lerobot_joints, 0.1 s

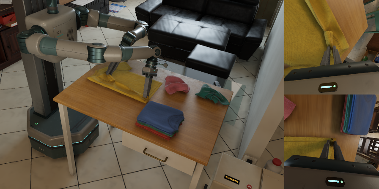R joints 96 -3 -105 55 -100 102 -124, 743 -51 790, 14 -51 -85, -4 -86 51, 18. L joints 77 35 -74 119 -75 78 -131, 438 26 794, -29 -45 -85, -46 -71 53, 12. Torso joints 506. Base. Camera 1189 -1152 1728, -31 72 -62, 89 45 7
{"right_j1.pos": 96.1, "right_j2.pos": -3.4, "right_j3.pos": -105.0, "right_j4.pos": 55.5, "right_j5.pos": -100.0, "right_j6.pos": 102.3, "right_j7.pos": -123.6, "right_grip.pos": 14, "left_j1.pos": 76.8, "left_j2.pos": 35.4, "left_j3.pos": -74.0, "left_j4.pos": 119.5, "left_j5.pos": -74.8, "left_j6.pos": 77.9, "left_j7.pos": -130.9, "left_grip.pos": 10, "t1.pos": 505.8, "forward.pos": 0.0, "left.pos": 0.0, "turn_left.pos": 0.0}

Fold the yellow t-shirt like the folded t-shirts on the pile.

{"right_j1.pos": 96.3, "right_j2.pos": -3.1, "right_j3.pos": -105.0, "right_j4.pos": 55.6, "right_j5.pos": -99.9, "right_j6.pos": 102.4, "right_j7.pos": -123.8, "right_grip.pos": 15, "left_j1.pos": 77.6, "left_j2.pos": 35.0, "left_j3.pos": -74.9, "left_j4.pos": 119.3, "left_j5.pos": -74.3, "left_j6.pos": 77.2, "left_j7.pos": -131.0, "left_grip.pos": 9, "t1.pos": 504.0, "forward.pos": 0.0, "left.pos": 0.0, "turn_left.pos": 0.0}
